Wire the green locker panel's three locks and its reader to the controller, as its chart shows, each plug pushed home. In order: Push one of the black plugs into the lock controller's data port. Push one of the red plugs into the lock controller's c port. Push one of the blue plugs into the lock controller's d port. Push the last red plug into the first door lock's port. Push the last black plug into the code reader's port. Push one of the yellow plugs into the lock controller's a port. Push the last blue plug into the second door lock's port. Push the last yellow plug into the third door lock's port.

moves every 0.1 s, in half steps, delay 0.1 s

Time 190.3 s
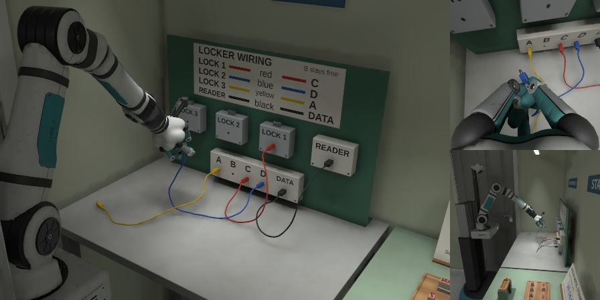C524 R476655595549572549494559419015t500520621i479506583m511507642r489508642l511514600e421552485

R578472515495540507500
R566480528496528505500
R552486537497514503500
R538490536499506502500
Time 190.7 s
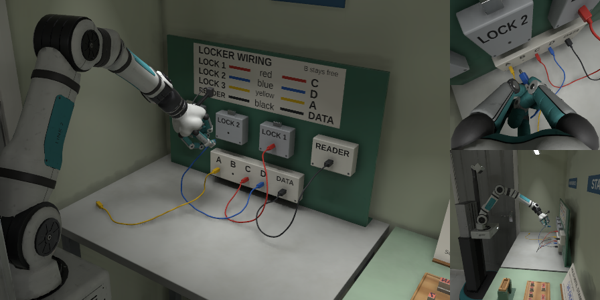C524 R491650599556576533472555421015t500520622i479506583m511507642r489508642l511514600e425556492

R526494532
R514494518
hold
hold
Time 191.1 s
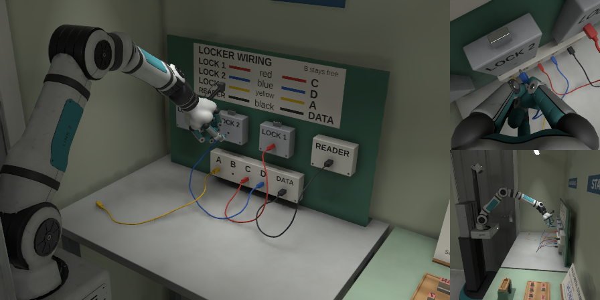C524 R497649606556576531470554422015t500520621i479506583m511507642r489508642l511514600e428562498

R501498496
hold
hold
hold
R501498503502502501500
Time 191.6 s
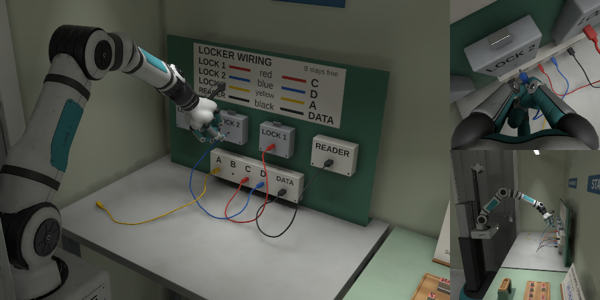C524 R497649606557576532470555422015t500520621i479506583m511507642r489508642l511514600e428562498

R503496508502504501500
R503498510500504500500
R503500508500504500500
R504498506
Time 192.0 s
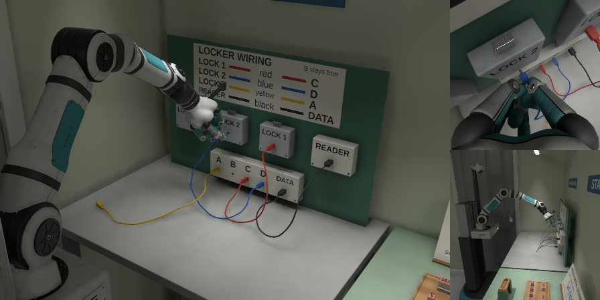C524 R497649608557576530468555423015t500520622i479506583m511507642r489508642l511514600e428563499

R505496504
R506496502
R505498504
R506498507
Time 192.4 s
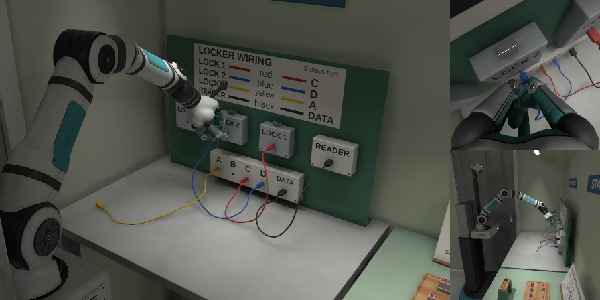C524 R498649609557576530467555423015t500520621i479506583m511507642r489508642l511514600e429565501

R506498507
R507498505
hold
hold
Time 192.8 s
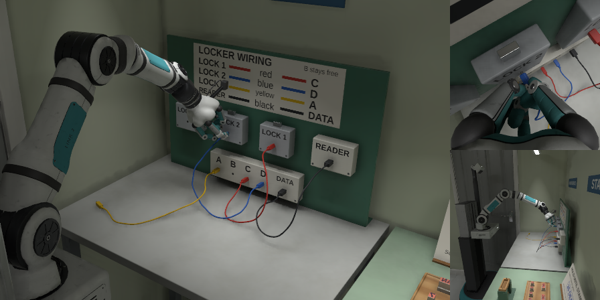C524 R499649610557576530467555423016t500520622i479506583m511508642r489509642l511514600e429566502

Rt500508487m504505500r497505500
Rt500507489m503505500
Rm503506500r497505500
Rm502506499r497506499
Rm503505499r497505499
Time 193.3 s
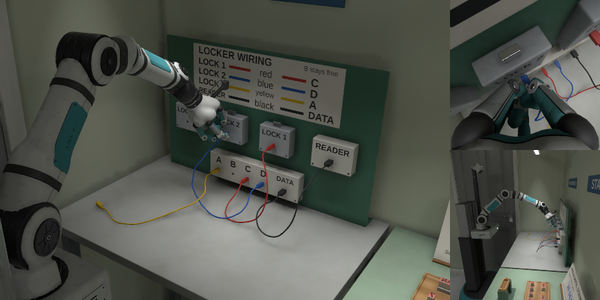C524 R499649611557576530467555423023t500520622i479506583m514513642r486513642l511514600e430566502

Rt500507487m504508502r496508502
Rt500507486m501505504r499505504
Rm499502502r502502502
Rt500507489m498500502r502500502
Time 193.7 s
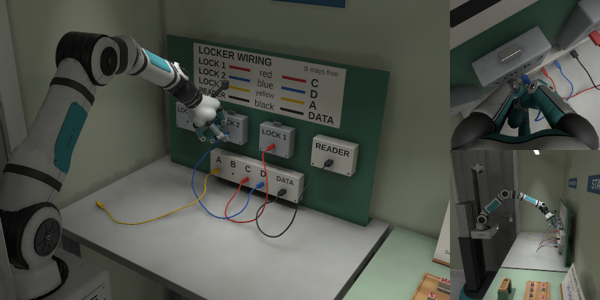C524 R499649611557576530467555423033t500520621i479506583m517520643r483520643l511514600e430566502

Rm499500502r501500502
hold
Rt500507488
R500498496m500501501
R495498492503498497500t500508486
R488496487506494496500t500508485
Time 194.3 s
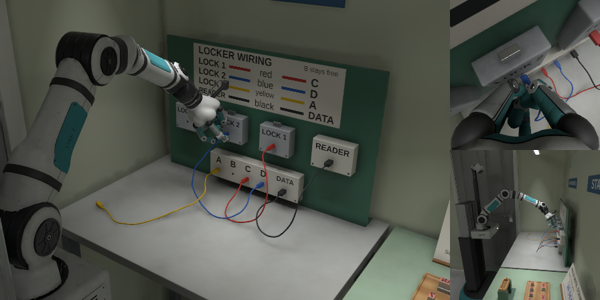C524 R499649610557576530467555423032t500520622i479506583m516521646r484521646l511514600e430566502

R485496483506492496500
R487496484505494498500t500507489
R493498491503496499500
hold
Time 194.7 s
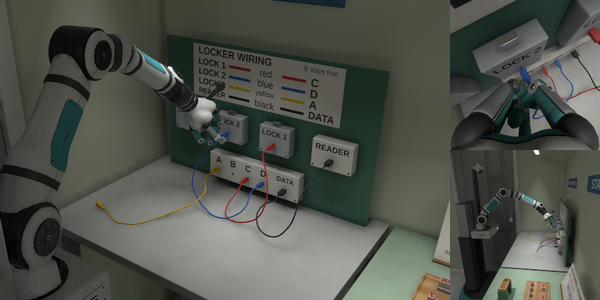C524 R496649608558573536473559424033t500520621i479506583m516522647r484521646l511514600e428561497

Rt500507488
Rt500507487
Rt500508486m496495501r504495501
hold
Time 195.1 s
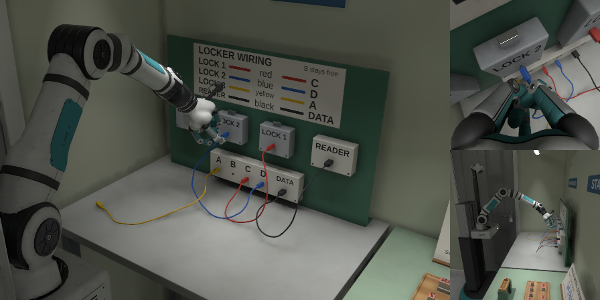C524 R496649608558573536473559424033t500520621i479506583m516522647r484521646l511514600e428561498

Rt500507489
Rm496495500r504495500
Rm496495500r504495500
Rm496495500r504495500
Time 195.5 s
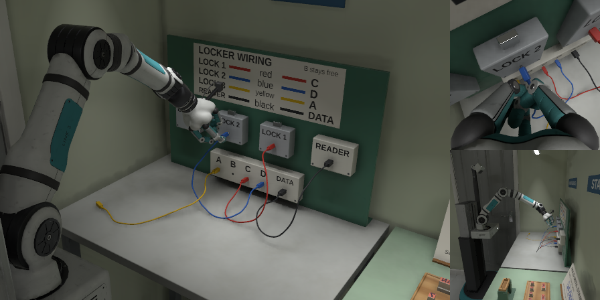C524 R496649608558573536473559424024t500520621i479506583m512517648r489515647l511514600e428561497

Rt500507487m496494498r504495499
Rt500508486m495493498r504494499
Rm495493497r504495498
Rt500507489r505495498
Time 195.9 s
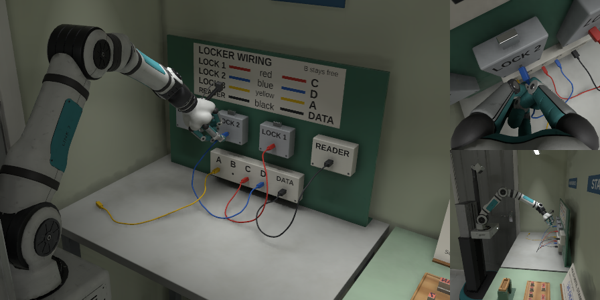C524 R496649608558573536473559424017t500520621i479506583m510512649r491510648l511514600e428561497

Rm495495497r507495497
hold
hold
R506494500t500507487
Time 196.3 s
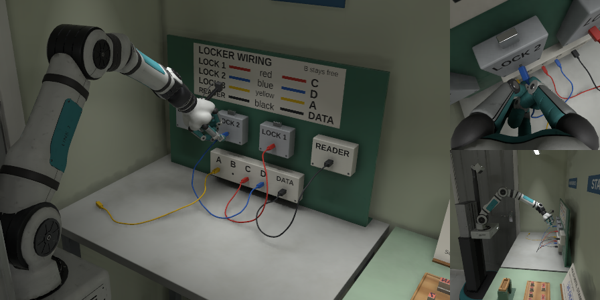C524 R496649608558573536473559424015t500520622i479506583m510511648r492509648l511514600e427561497

R508494501
R509494504
R510496506
R513498510t500507489
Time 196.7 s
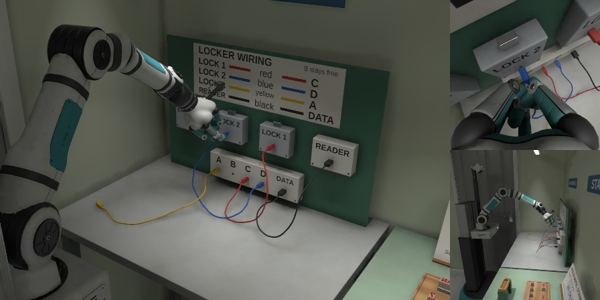C524 R496649608558573536473559424016t500520621i479506583m510512649r492510648l511514600e428562498

R515498510
Rt500507488r506494496
Rt500507487m495494497r506493496
Rt500508486
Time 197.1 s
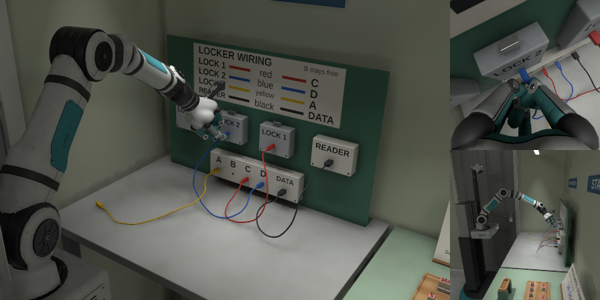C524 R498649609558573536473559424017t500520621i479506583m510513649r492511649l511514600e428563499

Rt500508485
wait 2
R501498496
R495498490
R495498490
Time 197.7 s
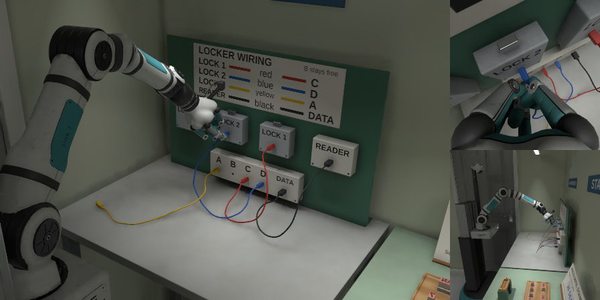C524 R497649608558573536473559424015t500520621i479506583m510511649r492509648l511514600e428562498

Rt500507487m494498498r506497497
Rt500508486
hold
Rt500507489m504505501r496505501
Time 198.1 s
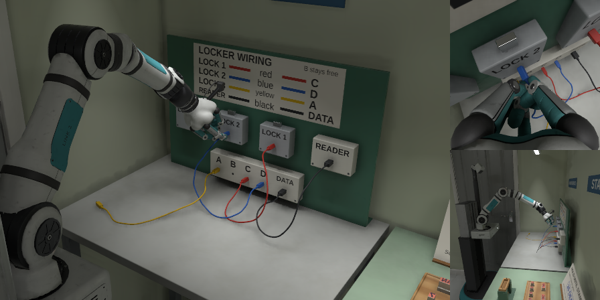C524 R497649608558573536473559424013t500520620i479506583m510509648r492507648l511514600e428561497

hold
hold
Rm503505500r497505500
Rt500507487m502506500r498506500
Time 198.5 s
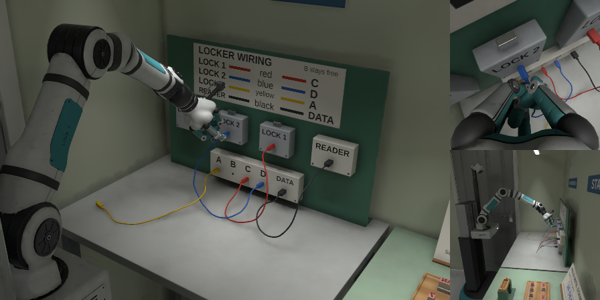C524 R497649607558573536473559424021t500520621i479506583m514513649r489511648l511514600e428561497

Rt500508486m501507500r498506500
Rm502506500r498506500
Rt500507489m502505499r497506499
Rm501503499
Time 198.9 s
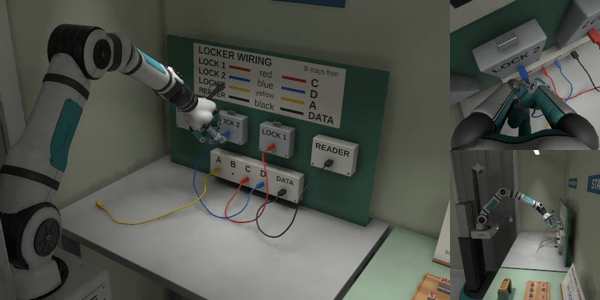C524 R497649608558573536473559424030t500520621i479506583m516521648r486519648l511514600e428561497

Rm500501498
hold
Rt500507487
Rt500508486
R500496496
R494482493t500507489
R487464490
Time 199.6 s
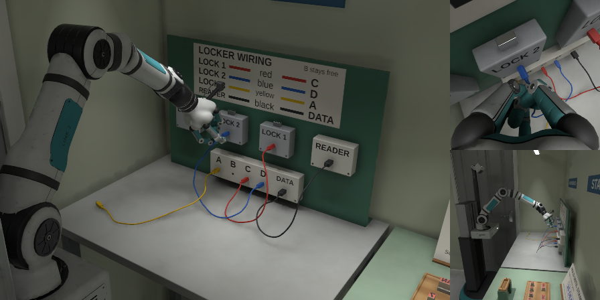C524 R497649607558573536473559424033t500520621i479506583m516521647r484521647l511514600e428561497

R477452482
R468446472
R453442454t500507487
R441446436500496500500t500508486
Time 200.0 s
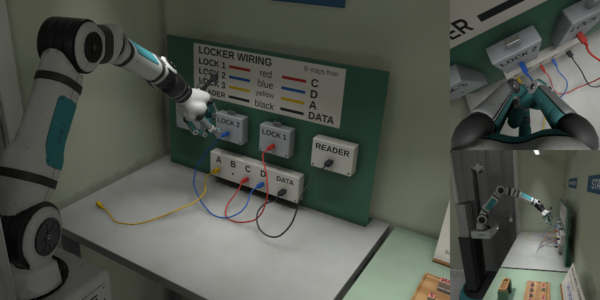C524 R490638603558573537473559424033t500520622i479506583m516521647r484522647l511514600e422553488

R428470431500484494500
R420502437502472490500t500507489
R415532454503462493500
R416550467504456495500
